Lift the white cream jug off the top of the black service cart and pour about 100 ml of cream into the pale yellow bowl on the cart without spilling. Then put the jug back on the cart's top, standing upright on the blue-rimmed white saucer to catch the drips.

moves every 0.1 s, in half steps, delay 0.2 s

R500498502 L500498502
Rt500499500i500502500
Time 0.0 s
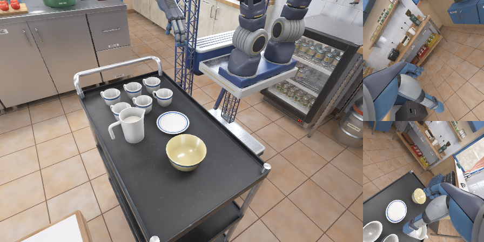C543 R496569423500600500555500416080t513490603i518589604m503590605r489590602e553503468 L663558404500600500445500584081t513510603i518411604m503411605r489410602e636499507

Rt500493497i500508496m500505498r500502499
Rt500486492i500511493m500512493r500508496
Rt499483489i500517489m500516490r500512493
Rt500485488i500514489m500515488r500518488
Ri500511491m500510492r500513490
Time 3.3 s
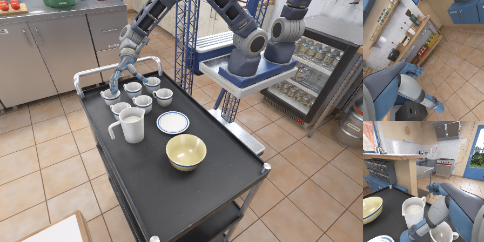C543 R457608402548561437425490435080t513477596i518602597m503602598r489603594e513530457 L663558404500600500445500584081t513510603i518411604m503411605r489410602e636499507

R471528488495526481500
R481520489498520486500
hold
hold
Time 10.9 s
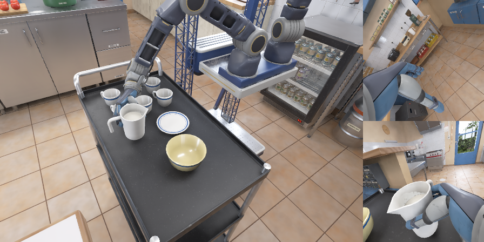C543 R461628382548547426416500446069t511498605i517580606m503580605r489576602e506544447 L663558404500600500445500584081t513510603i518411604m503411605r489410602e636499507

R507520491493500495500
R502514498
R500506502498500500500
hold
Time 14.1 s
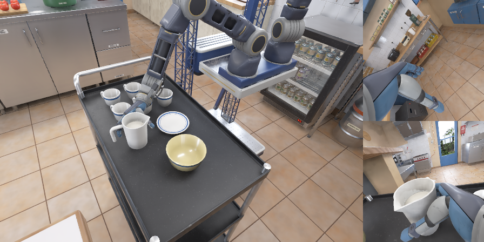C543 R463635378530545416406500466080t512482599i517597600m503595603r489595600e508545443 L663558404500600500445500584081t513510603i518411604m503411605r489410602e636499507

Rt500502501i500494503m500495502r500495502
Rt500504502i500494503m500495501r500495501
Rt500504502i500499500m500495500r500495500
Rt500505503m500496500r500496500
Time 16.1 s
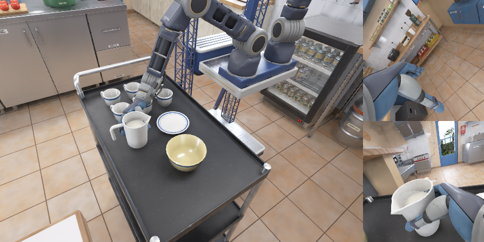C543 R463631377531545416406500466074t510495605i517583606m503581605r490579602e509543443 L663558404500600500445500584081t513510603i518411604m503411605r489410602e636499507

R500482502e503488510
hold
hold
hold
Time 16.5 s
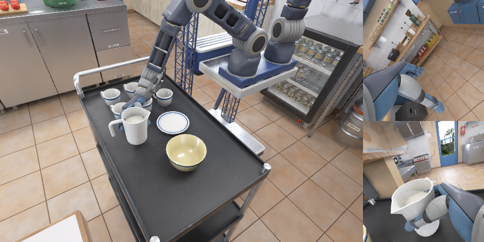C543 R463628378530545416406500466074t511495605i517583606m503580605r490579602e510540445 L663558404500600500445500584081t513510603i518411604m503411605r489410602e636499507

R503482496
R507466491
R517448482498498502500
R526438471495494503500
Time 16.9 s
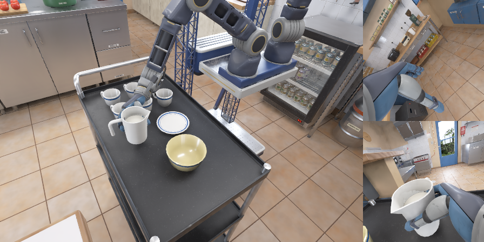C543 R464625376530545416406500466074t511495605i517583606m503580605r490579602e512538445 L663558404500600500445500584081t513510603i518411604m503411605r489410602e636499507

R538438459493488507500
R547446450492482511500
R548462448490478513500
R545476450488476514500
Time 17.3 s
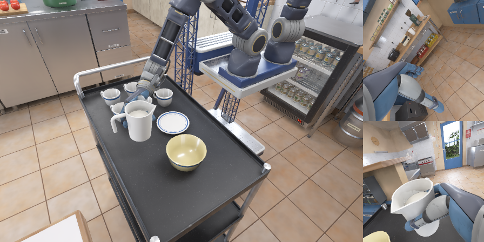C543 R472613368535543417409493458074t511495605i517583606m503580605r490579602e518532443 L663558404500600500445500584081t513510603i518411604m503411605r489410602e636499507

R545490454486476516500t505534501i499483502m500488500e494518485
R545494454486474516500
R542500455488476514500
R543498453488476514500
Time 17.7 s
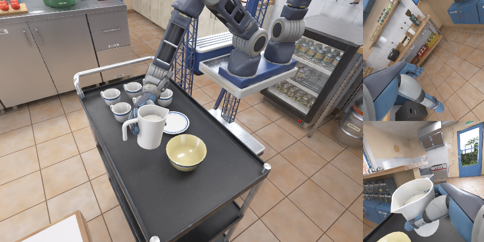C543 R482611357545540420420479444074t513495605i516583606m502581606r490579602e518535439 L663558404500600500445500584081t513510603i518411604m503411605r489410602e636499507

R542498455488476514500t501538500i501480502m501486499r500498500
R542496459488476514500
R537496467488480513500i501479501r500497500
R528498476493484509500r500495500
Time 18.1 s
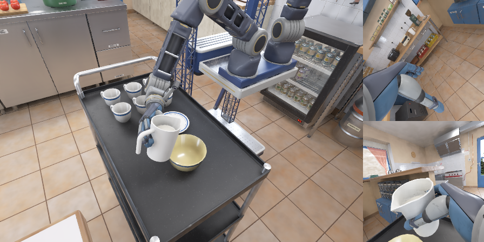C543 R491611347555539426434466433073t512495605i516582606m503581606r490579602e517540433 L663558404500600500445500584081t513510603i518411604m503411605r489410602e636499507

R514498488495492505500
hold
Rr500495500
hold
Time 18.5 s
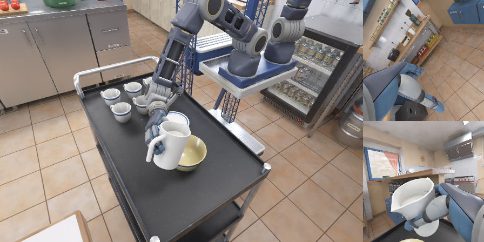C543 R495611343558539429441460430073t512495605i516581606m503580606r490578602e517543431 L663558404500600500445500584081t513510603i518411604m503411605r489410602e636499507

hold
hold
hold
hold
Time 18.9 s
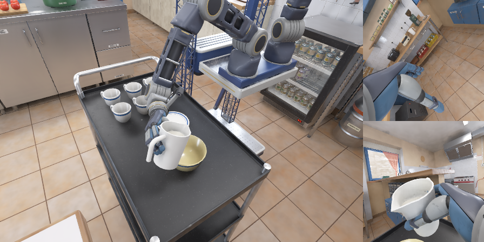C543 R495611343558539429441460430073t512495605i516581606m503580606r489577602e517543431 L663558404500600500445500584081t513510603i518411604m503411605r489410602e636499507

hold
hold
hold
R500498500495498509500
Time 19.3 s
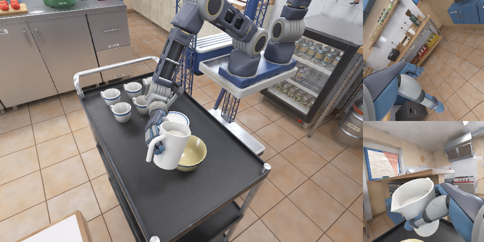C543 R495611343558539429441460430073t512495605i516581606m503580606r489577602e517543431 L663558404500600500445500584081t513510603i518411604m503411605r489410602e636499507

R500502500489494519500
R500506500483496522500
R498508502477498519500
R498510500475500519500
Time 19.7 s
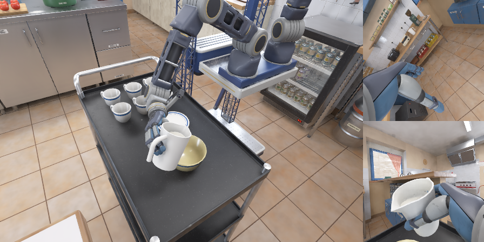C543 R495612342556540427447449432073t512495605i516581606m503580606r489577602e516546430 L663558404500600500445500584081t513510603i518411604m503411605r489410602e636499507

R500510500477500519500
R502508502477500521500
R499506504477500519500
R499504504482500514500
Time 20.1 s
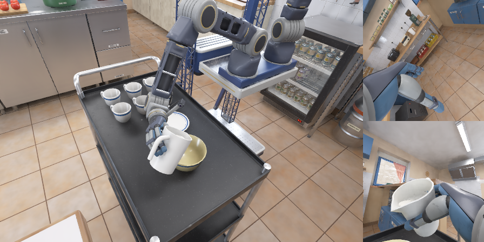C543 R495615342551534421456431442073t513495605i516581606m503580606r489577602e513553428 L663558404500600500445500584081t513510603i518411604m503411605r489410602e636499507

R499500504486500510500
R500498502489500509500
R500498502489500509500t501539500r500494500
R501498504489500509500
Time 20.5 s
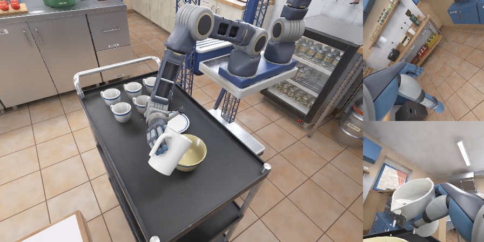C543 R495616342548530417463422450073t513495605i516581606m503580606r489577602e511558427 L663558404500600500445500584081t513510603i518411604m503411605r489410602e636499507

R501496504491500509500
R499494504491500507500
R499494504491500507500
R499494504489500509500
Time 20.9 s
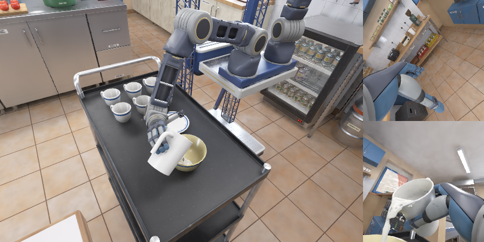C543 R495616342546527415468416456073t513495605i516581606m503580606r489577602e510561427 L663558404500600500445500584081t513510603i518411604m503411605r489410602e636499507

R501492504489500509500
hold
R500494502
R500496502
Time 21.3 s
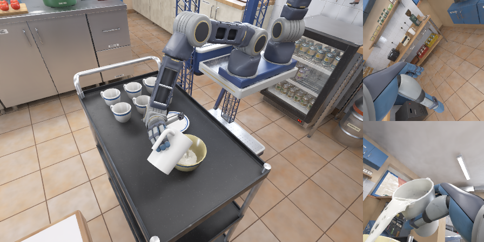C543 R495615342545523414472412462073t513495605i516581606m503580606r489576602e510562427 L663558404500600500445500584081t513510603i518411604m503411605r489410602e636499507

hold
hold
hold
hold
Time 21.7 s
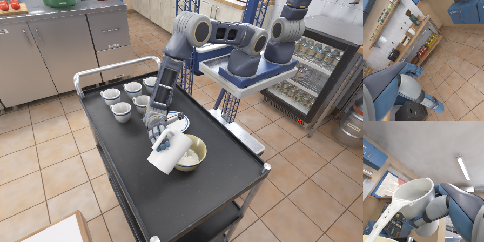C543 R495615342545523414472412462073t513495605i516581606m503580606r489576602e510562427 L663558404500600500445500584081t513510603i518411604m503411605r489410602e636499507

hold
hold
hold
hold
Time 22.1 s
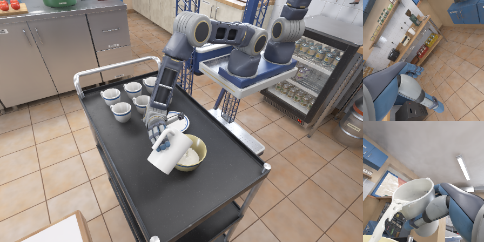C543 R495615342545523414472412462073t513495605i516581606m503580606r489576602e510562427 L663558404500600500445500584081t513510603i518411604m503411605r489410602e636499507

hold
hold
hold
hold
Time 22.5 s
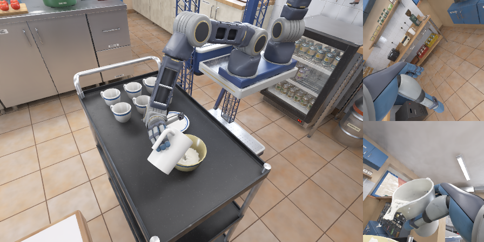C543 R495615342545523414472412462073t513495605i516581606m503580606r489576602e510562427 L663558404500600500445500584081t513510603i518411604m503411605r489410602e636499507

hold
hold
hold
R500496502502500500500
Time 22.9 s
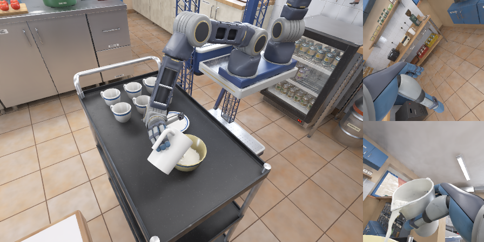C543 R495615342545523414472412462073t513495605i516581606m503580606r489576602e510562427 L663558404500600500445500584081t513510603i518411604m503411605r489410602e636499507

R498500502509500491500
R498502502519500482500
R498498502525500479500
R498492502527500477500
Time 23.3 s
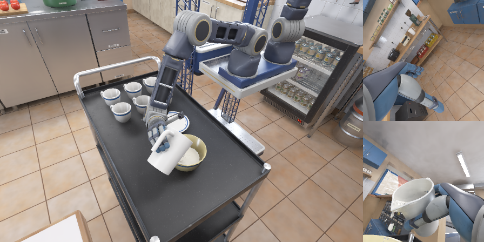C543 R495616342546527416467417455073t513495605i516581606m503580606r489576602e510560427 L663558404500600500445500584081t513510603i518411604m503411605r489410602e636499507

R499488504527500477500
R501484504527500477500
R501480504527500477500
R501480506527500477500
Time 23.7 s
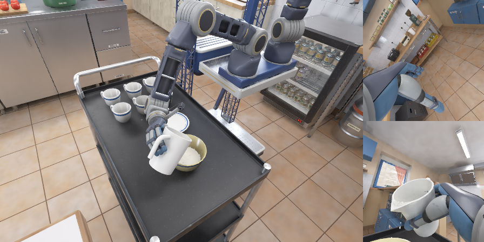C543 R495614342552535422454435440073t513495605i516581606m503580606r489576602e513552429 L663558404500600500445500584081t513510603i518411604m503411605r489410602e636499507

R503480508527500477500
R503482510528500476500
R505486523529500478500
R504492541529498478500
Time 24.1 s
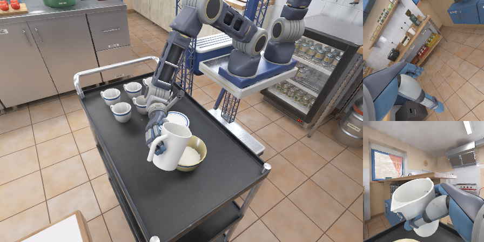C543 R496611343559541430444458429073t513495605i516581606m503580606r489576602e517543431 L663558404500600500445500584081t513510603i518411604m503411605r489410602e636499507

R501494563525494479500
R497494580523490483500 L499498504
R494496590518486486500
R493496594514484490500
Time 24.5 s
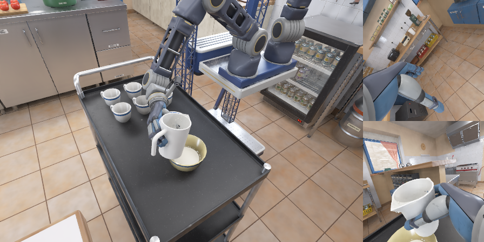C543 R497611356567544441443482420073t513495605i516581606m503580606r489576602e520535436 L663558404500600500445500584081t513510603i518411604m503411605r489410602e636499507

R493498598511482493500
R495498598509482495500
R495504594509482495500
R498512589507484495500
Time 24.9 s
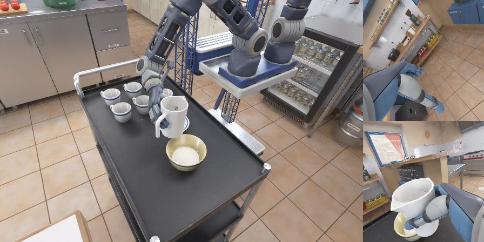C543 R496611376576545454452493413072t513495605i516581606m503580606r489576602e518532443 L663558404500600500445500584081t513510603i518411604m503411605r489410602e636499507

R497522578505488495500
R496532572505492497500
R498538560
R499540550500496500500
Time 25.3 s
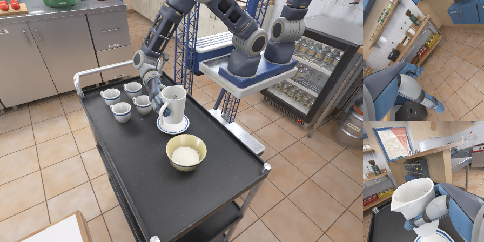C543 R495616393582544463459498409072t513495605i516581606m503580606r489576602e513534448 L663558404500600500445500584081t513510603i518411604m503411605r489410602e636499507

R499534538
R500526526
R500512514
R499502506
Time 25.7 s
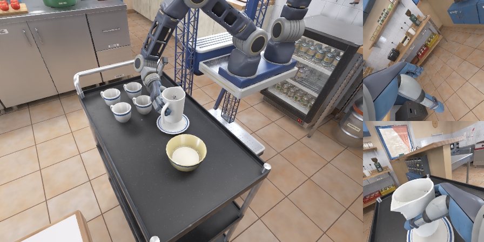C543 R495624402582544464461499408072t513495605i516581606m503580606r489576602e509538450 L663558404500600500445500584081t513510603i518411604m503411605r489410602e636499507

hold
hold
hold
hold
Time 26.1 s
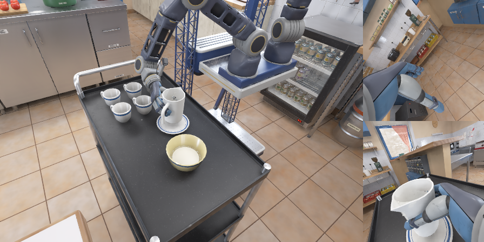C543 R495624402582544464461499408072t513495605i516581606m503580606r489576602e509539450 L663558404500600500445500584081t513510603i518411604m503411605r489410602e636499507

hold
hold
R500514502
R500528502
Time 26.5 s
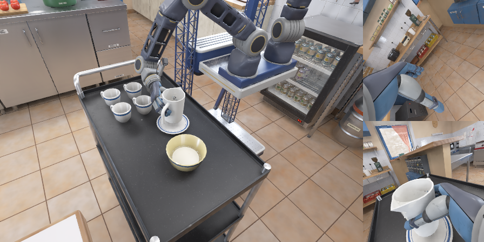C543 R495624402582544464461499408072t513495605i516581606m503580606r489576602e509539450 L663558404500600500445500584081t513510603i518411604m503411605r489410602e636499507

R500532502
R500528500
R500520500
R500510502
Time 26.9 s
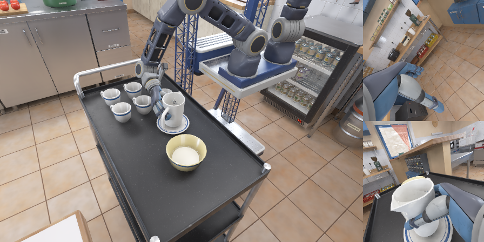C543 R495631402582544464461499408072t513495605i516581606m503580606r489576602e506544449 L663558404500600500445500584081t513510603i518411604m503411605r489410602e636499507

hold
R499500504
hold
hold
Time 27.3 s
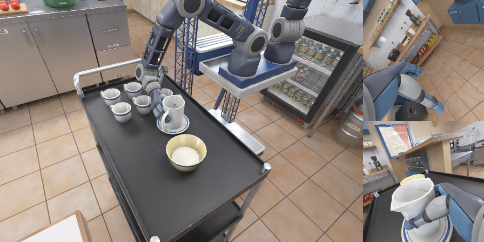C543 R495633402582544464461498408072t513495605i516581606m503580606r489576602e505545449 L663558404500600500445500584081t513510603i518411604m503411605r489410602e636499507

hold
Rt501533501i500483501m500488499r501495500
Rt500513502i500493501m500495500r500498500
Rt500499500i500501500m500501500r500501500
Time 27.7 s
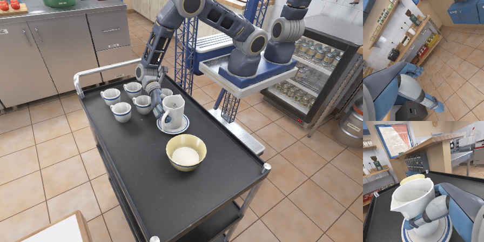C543 R495633402582544464461498408073t513495605i517581606m503580606r489577602e505545449 L663558404500600500445500584081t513510603i518411604m503411605r489410602e636499507

Rt500497499i500502500m500503500r500503500
Rt500496499i500503500m500504500r500505500
Rt500489495i500514494m500514497r500519496
Rt500483491i501518490m500516494r500522493
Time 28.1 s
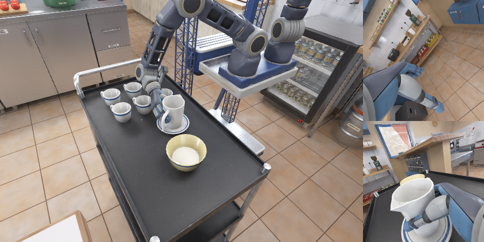C543 R495633402582544464461498408079t513492604i517585605m503583606r489580602e505545449 L663558404500600500445500584081t513510603i518411604m503411605r489410602e636499507

Rt501487493i501515491m500513494
Rt498494496i501509494m500508495r500509495
Rt499499498i500502498
Ri500499500m500503498
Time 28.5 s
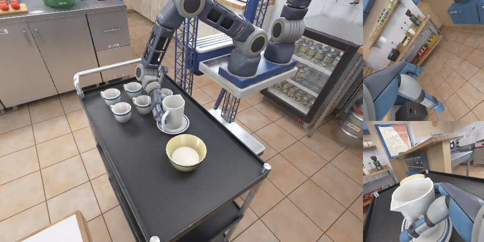C543 R495633402582544464461499408080t513477596i517603596m503600600r489601595e505545449 L663558404500600500445500584081t513510603i518411604m503411605r489410602e636499507

R489492507m500501499
R474482513
R459470519t501499500
R452460524
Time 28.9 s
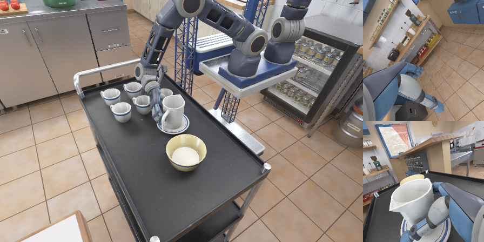C543 R493631403582544465461499408080t512478596i517602596m503602598r489603594e505545450 L663558404500600500445500584081t513510603i518411604m503411605r489410602e636499507

R448450525
R448440523
R450430523
R455422522
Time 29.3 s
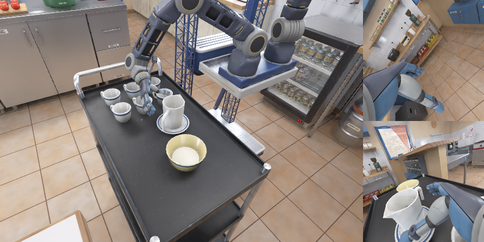C543 R482621408582544465461499408080t513477596i517602596m503602598r489603594e505542454 L663558404500600500445500584081t513510603i518411604m503411605r489410602e636499507

R459420521
R459422521
R466438515
R476458511
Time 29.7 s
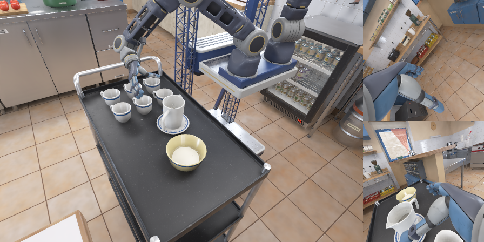C543 R473605412582544464461499408080t513477596i517602596m503602598r489603594e507538458 L663558404500600500445500584081t513510603i518411604m503411605r489410602e636499507

R487478508
hold
R500498502
hold
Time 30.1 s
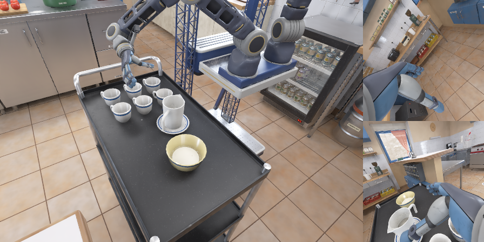C543 R469599413582544465461499408080t513477596i517602596m503602598r489603594e507537460 L663558404500600500445500584081t513510603i518411604m503411605r489410602e636499507

hold
hold
hold
hold
